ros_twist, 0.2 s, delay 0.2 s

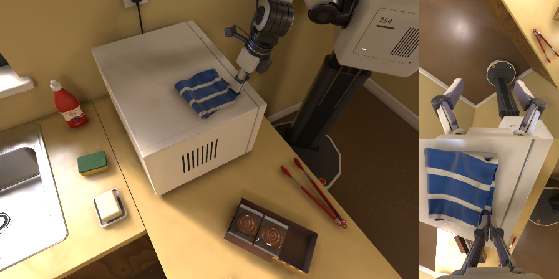R 484 -465 307, 7 -24 -97, -88 45 -17, 2. L 564 247 400, 0 0 -100, 0 -100 0, 96. Camera 1034 -418 844, -54 -12 -84, -27 96 4

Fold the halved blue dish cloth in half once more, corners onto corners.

right_twist: {linear: {x: 0.000, y: 0.000, z: 0.000}, angular: {x: 0.00, y: 0.00, z: 0.00}}
right_gripper: {position: 0.001}
left_twist: {linear: {x: -0.001, y: -0.001, z: 0.001}, angular: {x: 0.00, y: 0.00, z: 0.00}}
left_gripper: {position: 0.096}
